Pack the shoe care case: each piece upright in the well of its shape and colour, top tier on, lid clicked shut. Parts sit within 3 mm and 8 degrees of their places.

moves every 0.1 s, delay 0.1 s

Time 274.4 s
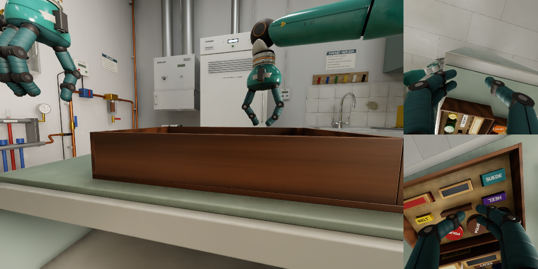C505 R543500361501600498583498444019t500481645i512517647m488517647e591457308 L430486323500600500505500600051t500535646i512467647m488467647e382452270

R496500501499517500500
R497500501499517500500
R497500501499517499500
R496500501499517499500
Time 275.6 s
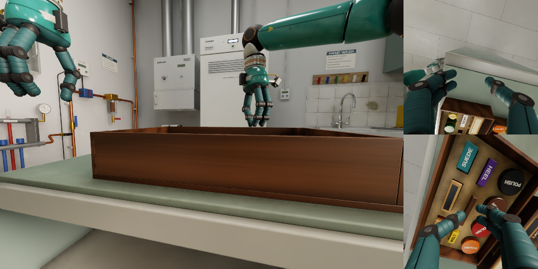C505 R538500363499600492516493402019t500481645i512517647m488517647e585457311 L430486323500600500505500600051t500535646i512467647m488467647e382452271

R496501501499517499500
R497501501499517500500e496497502
R497502501499517500500e497497501
R498502501499516499500
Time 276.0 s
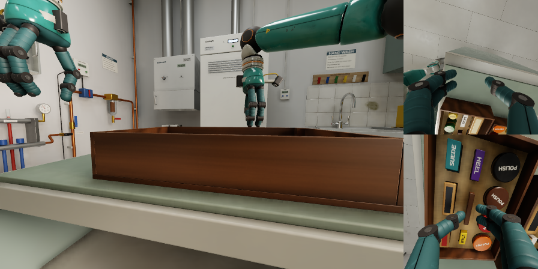C505 R536501363498600491489491401019t500481645i512517647m488517647e584456311 L430486323500600500505500600051t500535646i512467647m488467647e382452271

R498504501499513499500
R497504501499509500500
R498507500499505500500
R499508500
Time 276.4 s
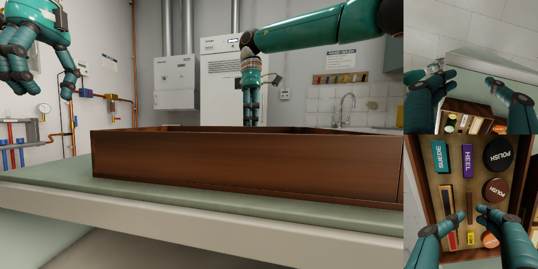C505 R535502363497599490472489405019t500481645i512517647m488517647e583456312 L430486323500600500505500600051t500535646i512467647m488467647e382451271

hold
R500502500
hold
hold
hold
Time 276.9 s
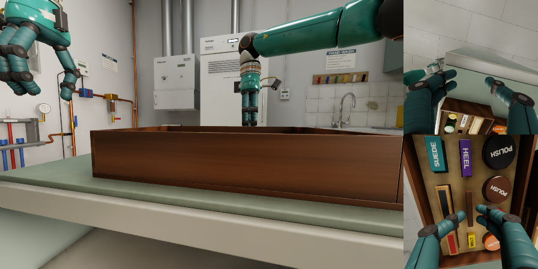C505 R535504363497599490472489405019t500481645i512517647m488517647e583457312 L430486323500600500505500600051t500535646i512467647m488467647e382452271

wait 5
R500501500
R500503500
R500505500
R500505500
R500505499
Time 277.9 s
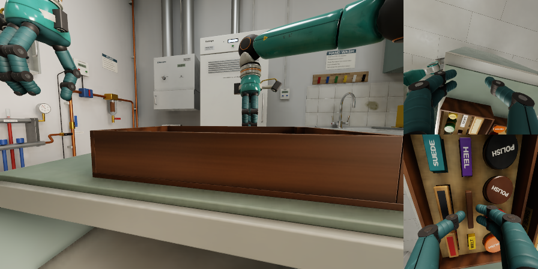C505 R535506363497599490472489405019t500481645i512517647m488517647e583458312 L430486323500600500505500600051t500535646i512467647m488467647e382452271

R500505499
R500505500
R499505500
R499505500
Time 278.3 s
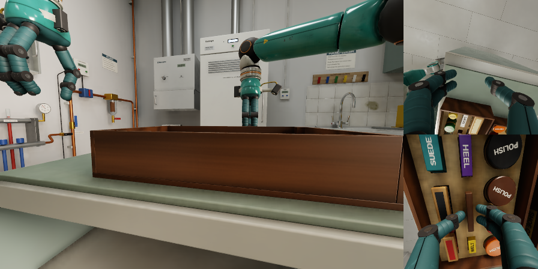C505 R535508363497599490472489405019t500481645i512517647m488517647e584459312 L430486323500600500505500600051t500535646i512467647m488467647e382452271

R500504500
R501503500
hold
hold
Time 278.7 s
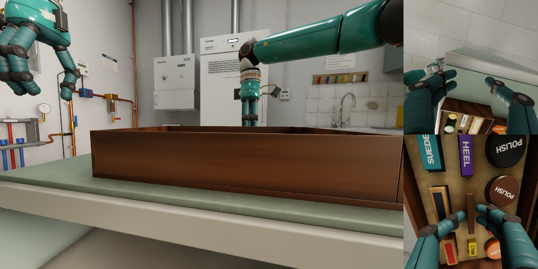C505 R535509363497599490472489405019t500481645i512517647m488517647e584459312 L430486323500600500505500600051t500535646i512467647m488467647e382452271

hold
Rt500504500i500494500m500494500
hold
Rt500504501i500494500m500494500
Rt500504500i500494499m500494499
Rt500501500i500499500m500499500
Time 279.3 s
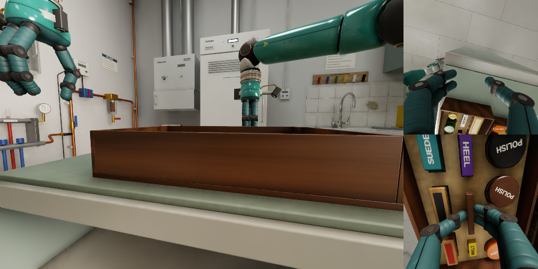C505 R535509363497599490472489405010t500485646i512512647m488512647e584459312 L430486323500600500505500600051t500535646i512467647m488467647e382452271

Rt500509496i500493497m500493497
Rt500519490i500485493m500485493
Rt500527484i500478488m500478488
Rt500526485
hold
Ri500479490m500479490
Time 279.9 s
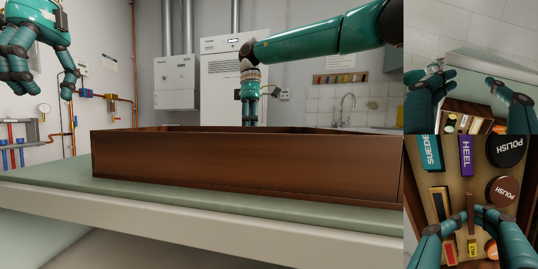C505 R535510363497599490472489405006t500487644i512510646m488510646e584460312 L430486323500600500505500600051t500535646i512467647m488467647e382451271

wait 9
R500498499
R500497499
R500496500
R499495500
R499494500
R500493499
R500493500
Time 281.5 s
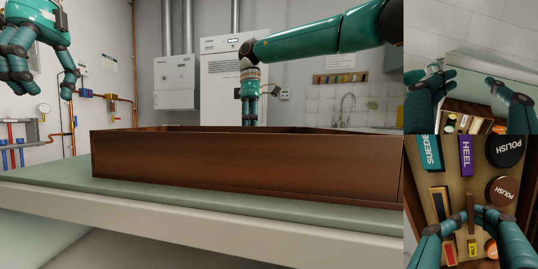C505 R535508363497599490472489405006t500488644i512510646m488510646e584459312 L430486323500600500505500600051t500535646i512467647m488467647e382451271

R500492500
R500490500
R500489500
R500491500t500524487i500477488m500477488
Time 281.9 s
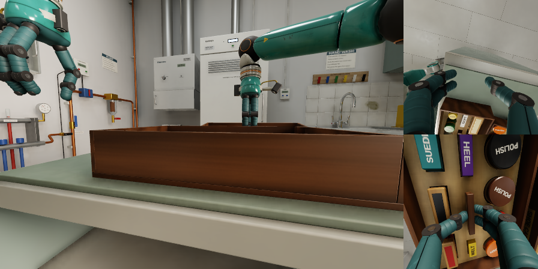C505 R535506363497599490472489405006t500488644i512511647m488511647e583458311 L430486323500600500505500600051t500535646i512467647m488467647e382451271

R500493499
R500494499
R500494499
hold
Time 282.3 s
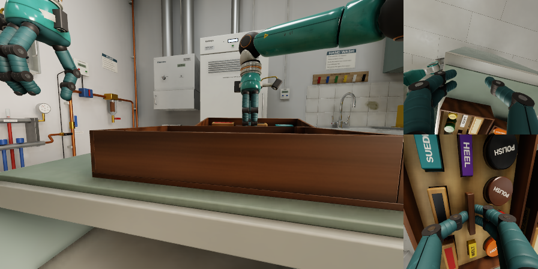C505 R535504363497599490472490405006t500488644i512511647m488511647e583457311 L430486323500600500505500600051t500535646i512467647m488467647e382451271

hold
hold
hold
hold
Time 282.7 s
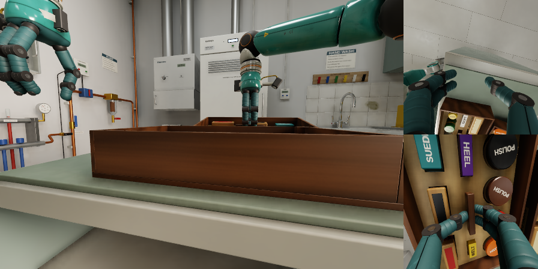C505 R535503363497599490472490405006t500488644i512511647m488511647e583457311 L430486323500600500505500600051t500535646i512467647m488467647e382451271

R500498499
hold
hold
R500498500t500523488i500476487
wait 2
R500496499499500500500
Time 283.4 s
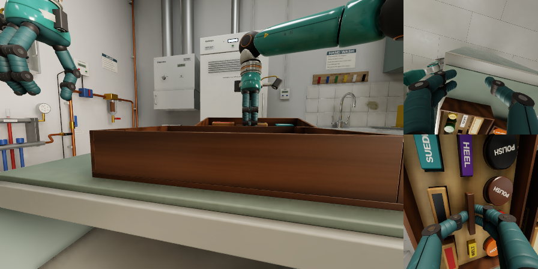C505 R535504363497599490472490405006t500488644i512511647m488511647e583457311 L430486323500600500505500600051t500535646i512467647m488467647e382451271

R500494499
R500492500498500501500
R500490501497500501500
R500487502495500501500
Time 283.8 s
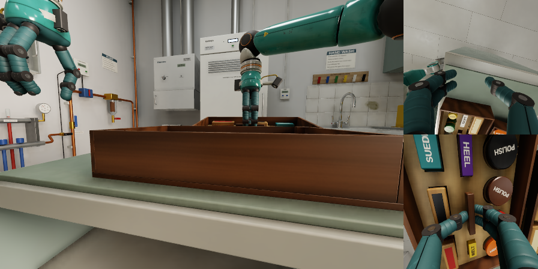C505 R535502363496599488472487405006t500488644i512511647m488511647e582456312 L430486323500600500505500600051t500535646i512467647m488467647e382451271

R500485502495500501500
R500483501494500501500
R501481500493500501500e483490501
R499479498493500501500e481484500
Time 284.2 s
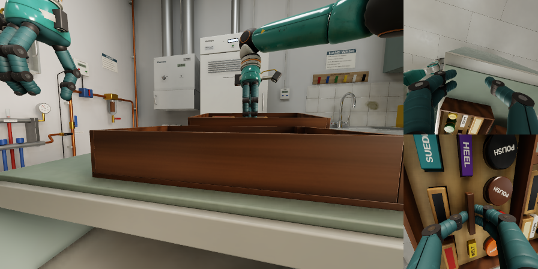C505 R535496364495598480472479406006t500488644i512511647m488511647e576454313 L430486323500600500505500600051t500535646i512467647m488467647e382451271

R498478495493500501500e483484499
R495482489e495487497
R491489483498499500500e507488495
R489495479e512490494
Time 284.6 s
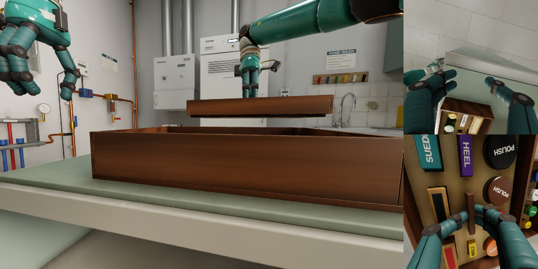C505 R534490360494596472472472408006t500488644i512511647m488511647e574448312 L430487323500600500505500600051t500535646i512467647m488467647e382452270

R488494479e512490494
R489500478t500522489m500476487e511497495
R489497479e511496495
R490496479499499500500
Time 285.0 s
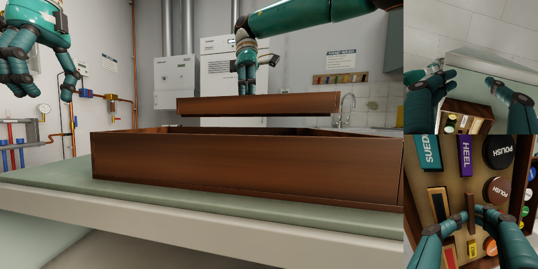C505 R528489351494596472473472408006t500488644i512511647m488511647e579446310 L430487323500600500505500600051t500535646i512467647m488467647e382452271

R489496479
R489499478
R489498478
R489497479499499501500
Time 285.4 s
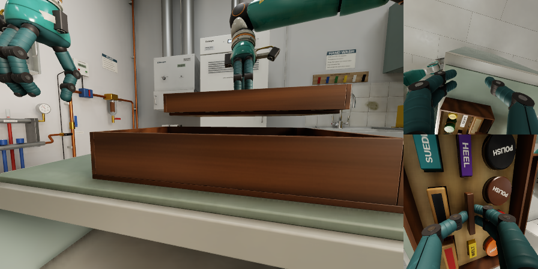C505 R524489341495596472474472408006t500488644i512511647m488511647e582444308 L430487323500600500505500600051t500535646i512467647m488467647e382452270

R489497480
R489497479
R489496479500499500500
R488496480
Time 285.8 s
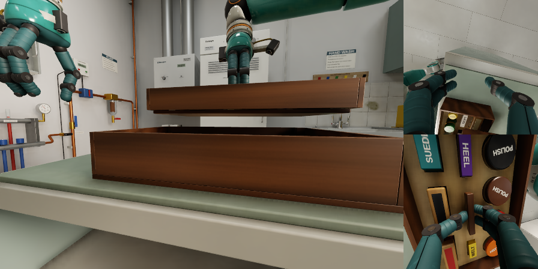C505 R519489333494596472475471408006t500488644i512511647m488511647e584444307 L430487323500600500505500600051t500535646i512467647m488467647e381452270

R488497480
R488498480
R489498481499499500500
R491498482
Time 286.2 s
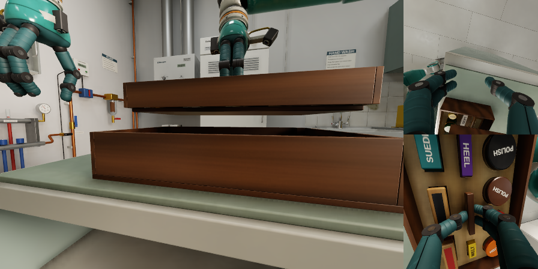C505 R513489323495596472476472407006t500488644i512511647m488511647e583442307 L430486323500600500505500600051t500535646i512467647m488467647e382452270

R492498484e499495498
R493498486e499495498
R494498488e499497499
R496500492e499500500
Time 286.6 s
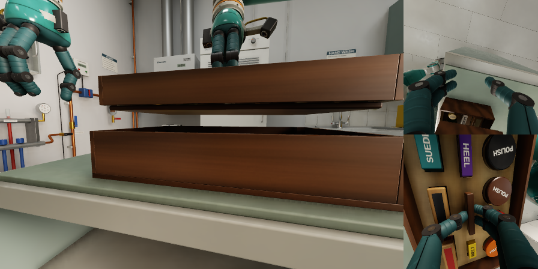C505 R510489316495596472476472407006t500488644i512511647m488511647e582440307 L430486323500600500505500600051t500535646i512467647m488467647e382452271

R498503497e499502501
R499503500e500502501
R499501500
hold
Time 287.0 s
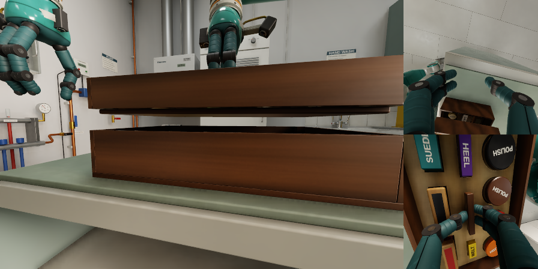C505 R509490315495596472476472407006t500488644i512511647m488511647e582441307 L430486323500600500505500600051t500535646i512467647m488467647e382451271

Rt500522489i500476486
hold
hold
R501498500499499500500
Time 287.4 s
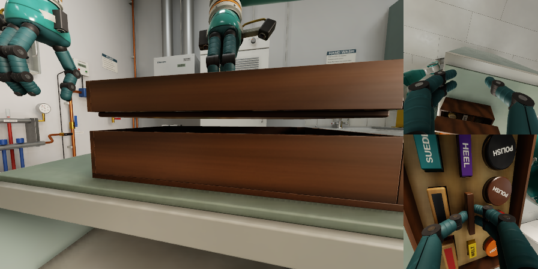C505 R509491315495596472476472407006t500488644i512511647m488511647e582441307 L430486323500600500505500600051t500535646i512467647m488467647e382452271

R502500499
R502502499499500499500
R501502500
R500502500
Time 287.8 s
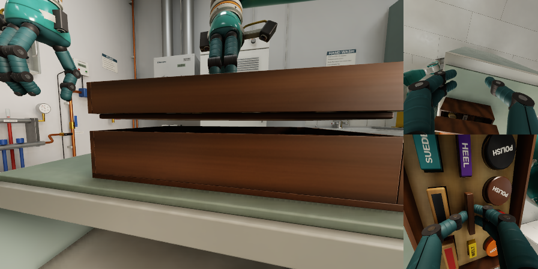C505 R510492315496596471477471407006t500488644i512511647m488511647e583442307 L430486323500600500505500600051t500535646i512467647m488467647e382452271

R500501500
R500501500
R501501500
R501501500
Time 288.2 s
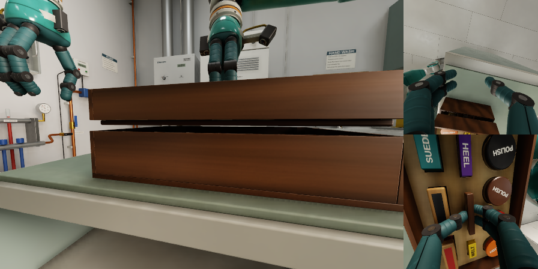C505 R510494315496596471476471407006t500488644i512511647m488511647e583443307 L430486323500600500505500600051t500535646i512467647m488467647e382452271

R500500500
R499500500
R499501501
R500501501
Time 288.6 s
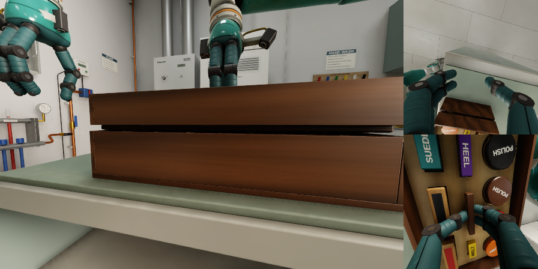C505 R509495315496596471476471407006t500488644i512511647m488511647e583443308 L430486323500600500505500600051t500535646i512467647m488467647e382452271

R501500500
R501500499
R500500500
R500500500
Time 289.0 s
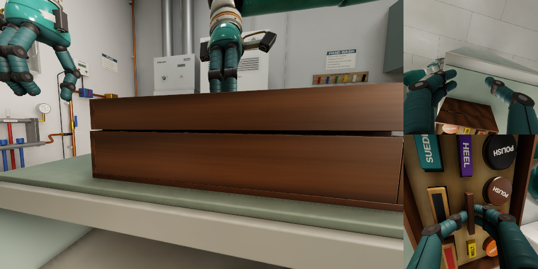C505 R510496315496596471476471407006t500488644i512511647m488510647e583444308 L430486323500600500505500600051t500535646i512467647m488467647e382452271

R500500499
hold
R500498500
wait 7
R500499499t500521490i500475486m500476486
hold
R500500499
hold
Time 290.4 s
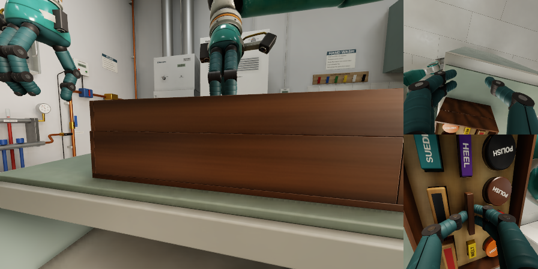C505 R510497315496596471476471407006t500487644i512510647m488510647e583444308 L430486323500600500505500600051t500535646i512467647m488467647e382452271

hold
R499501499502500499500t500515494i500483492m500484492
R499500499505500499500t500503499i500496499m500496499
R499499499507499498500t500499500i500501500m500501500
R499499499508499498500t500498500i500502500m500502500
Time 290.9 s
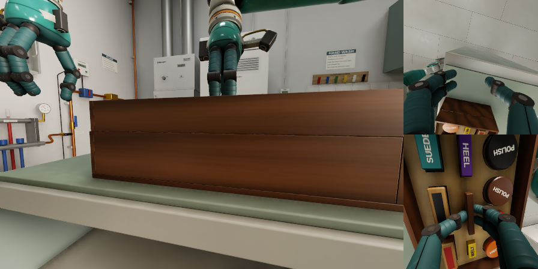C505 R509496315498598478476478405009t500486645i512511647m488511647e582442307 L430486323500600500505500600051t500535646i512467647m488467647e381452271

R499499500505500499500t500497499i500503499m500503499
R500500500
Ri500502500m500502500
Rt500500501i500503500m500503500
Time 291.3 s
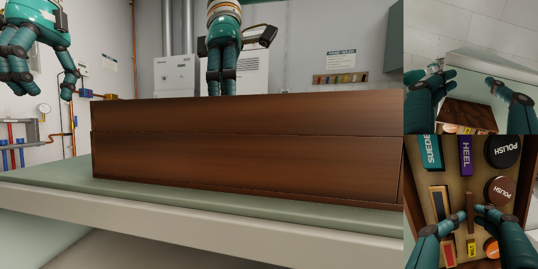C505 R509496315499598482476483404015t500483644i512515647m488514646e583441307 L430486323500600500505500600051t500535646i512467647m488467647e382452271

hold
Rt500500501
R500498500501500500500
R501494500503500500500
R501489499505500500500
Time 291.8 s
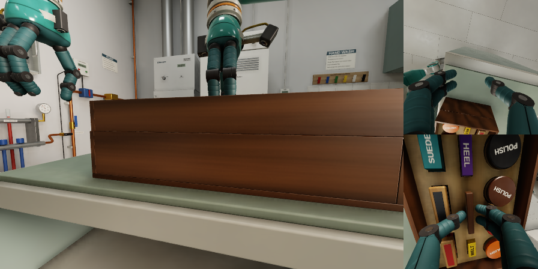C505 R509495315499599484476485404017t500483645i512516647m488516646e583441307 L430486323500600500505500600051t500535646i512467647m488467647e382452271

R501483498508500499500
R504479498509499499500t500491500i500509500m500509500
R510479499509496500500t500490500i500510500m500510500
R518484499507492500500i500508500
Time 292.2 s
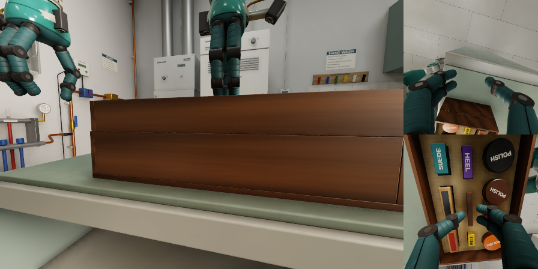C505 R511488314500600495478495403025t500478645i512520647m488520646e584437304 L430486323500600500505500600051t500535646i512467647m488467647e382452271

R526491499503487500500
R531496499501483500500
R533499499500483500500
R533499499500483499500e528505485
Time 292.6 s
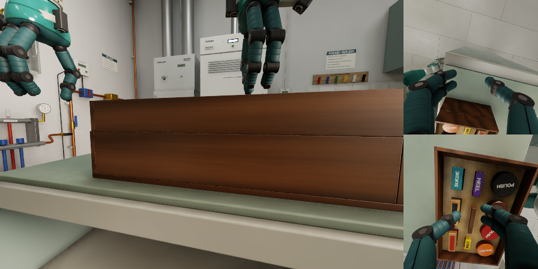C505 R524484314499600501501501400036t500473645i512526647m488526646e597437298 L430486323500600500505500600051t500535646i512467647m488467647e382452271

R533500499499483499500e527505483
R532500499499483500500e526506483
R533500499500483500500
R533500500500483500500
